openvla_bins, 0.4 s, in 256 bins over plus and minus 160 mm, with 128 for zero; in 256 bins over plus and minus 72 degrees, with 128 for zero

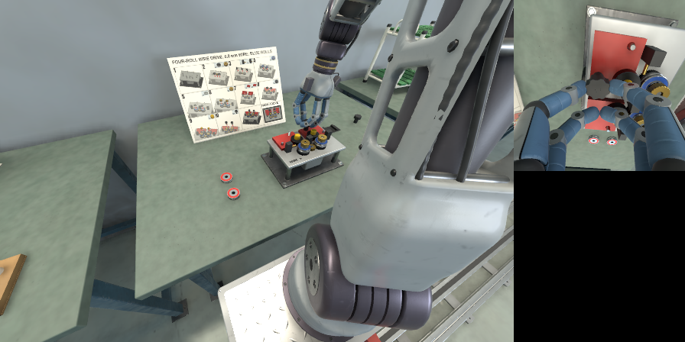R 159 -164 567, -13 72 68, 55 62 -55, 23, tips 18 -21 147, 18 18 147, -18 8 143, -18 -8 143. Base. Head -24 48. Camera 443, 0 -67 -74

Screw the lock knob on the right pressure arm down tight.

126 123 132 128 163 168 16 128 126 129 128 130 129 128 130 129 128 126 129 128 128 128 128 128
